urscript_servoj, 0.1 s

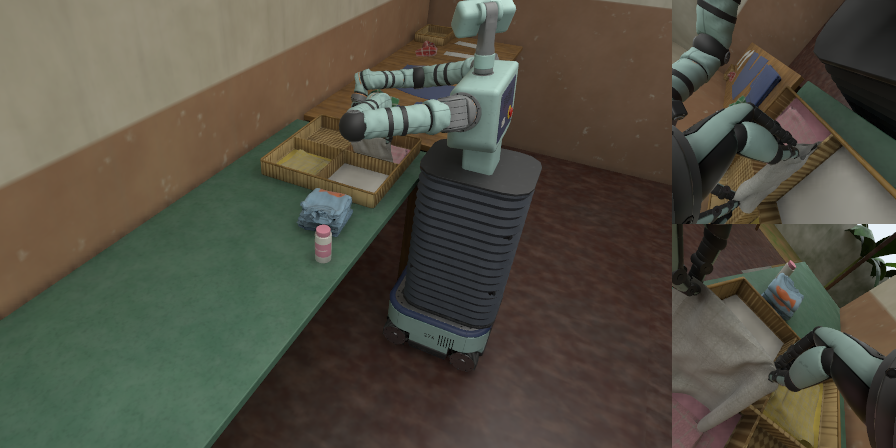R joints 71 28 -55 89 105 -79 -1, 467 54 164, 0 0 -100, 1 100 0, 0, tips 13 30 104, 18 41 105, 4 40 106. L joints 77 62 -76 133 97 -52 10, 324 56 171, 0 0 -100, 1 100 0, 0, tips 12 -30 105, 18 -42 105, 2 -41 105. Torso joints 255. Base. Camera -255 1633 1016, 36 -71 -60, -89 -46 2
servoj([1.2327, 0.4904, -0.9568, 1.5547, 1.8321, -1.3777, -0.0193]) # right
rq_move(255) # right
set_thumb([0.013, 0.030, 0.104]) # right
set_index([0.018, 0.041, 0.105]) # right
set_middle([0.004, 0.040, 0.106]) # right
servoj([1.3492, 1.0862, -1.3304, 2.3226, 1.6976, -0.9145, 0.1692]) # left
rq_move(255) # left
set_thumb([0.012, -0.030, 0.105]) # left
set_index([0.018, -0.042, 0.105]) # left
set_middle([0.002, -0.041, 0.105]) # left
set_torso([0.255])
set_base([0.000, 0.000, 0.0000])

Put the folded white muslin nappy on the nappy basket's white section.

servoj([1.2367, 0.4292, -0.9730, 1.5008, 1.7891, -1.3521, -0.0277]) # right
rq_move(254) # right
set_thumb([0.016, 0.058, 0.090]) # right
set_index([0.015, 0.021, 0.094]) # right
set_middle([0.004, 0.029, 0.100]) # right
servoj([1.2981, 1.1437, -1.3344, 2.3280, 1.7082, -0.8924, 0.0814]) # left
set_thumb([0.017, -0.063, 0.089]) # left
set_index([0.015, -0.020, 0.093]) # left
set_middle([0.005, -0.031, 0.099]) # left
